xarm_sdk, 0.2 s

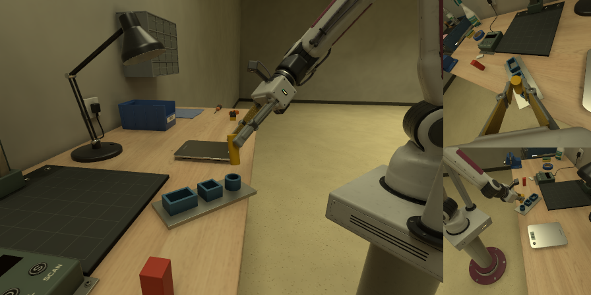R 304 379 140, 2 75 -66, 95 -22 -22, 24. Camera -123 729 321, 77 -54 -35, -58 -82 0
arm.set_servo_cartesian([303.9, 379.2, 139.9, -161.7, -45.6, 63.8])
arm.set_gripper_position(140)

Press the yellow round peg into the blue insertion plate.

arm.set_servo_cartesian([299.0, 380.7, 126.9, -175.8, -49.0, 84.2])
arm.set_gripper_position(0)
